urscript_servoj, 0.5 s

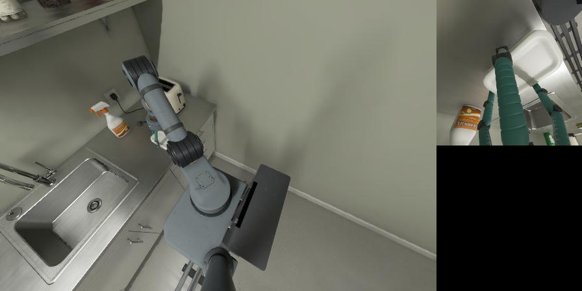R joints 27 0 49 110 23 22 33, 558 -198 70, 13 11 -99, -99 5 -13, 114. Torso joints 937. Base. Camera -27 108 847, 25 -47 -84, -88 -47 0
servoj([0.4680, -0.0054, 0.8565, 1.9217, 0.4048, 0.3821, 0.5786])
rq_move(29)
set_torso([0.937])
set_base([0.000, 0.000, 0.0000])

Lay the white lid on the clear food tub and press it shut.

servoj([0.4013, 0.0256, 0.8741, 1.9190, 0.2374, 0.3360, 0.7906])
rq_move(52)
